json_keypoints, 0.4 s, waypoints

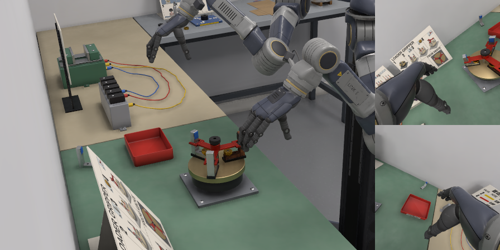R 561 -135 1154, 7 11 -99, 98 -17 6, 96, tips 15 -12 123, 21 106 124, 4 106 125, -13 107 122, -28 104 102. L 481 374 1084, 5 -7 -100, -100 5 -6, 96, tips 15 12 123, 21 -106 124, 4 -106 125, -13 -107 122, -28 -104 102. Base. Camera 967 1366 1673, -25 -86 -44, -94 32 -8
{"right": {"points": [552.1, -147.8, 1272.7, 504.0, -125.1, 1150.5, 618.1, -145.1, 1156.9], "thumb": [14.9, -12.0, 123.1], "index": [21.1, 105.6, 124.2], "middle": [3.9, 106.3, 125.3], "ring": [-12.6, 106.7, 121.6], "little": [-28.2, 104.3, 102.2]}, "left": {"points": [474.5, 382.3, 1203.3, 423.1, 377.0, 1080.5, 538.7, 371.1, 1087.1], "thumb": [15.0, 12.0, 123.1], "index": [21.1, -105.6, 124.2], "middle": [4.0, -106.2, 125.3], "ring": [-12.6, -106.9, 121.5], "little": [-28.2, -104.4, 102.2]}, "base": [0.0, 0.0, 0.000]}

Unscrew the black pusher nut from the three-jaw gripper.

{"right": {"points": [549.8, -149.8, 1273.7, 501.8, -127.0, 1151.5, 615.9, -147.0, 1158.0]}, "left": {"points": [472.3, 380.4, 1204.9, 421.0, 375.2, 1082.0, 536.7, 369.3, 1088.7]}, "base": [17.8, 13.3, -0.022]}
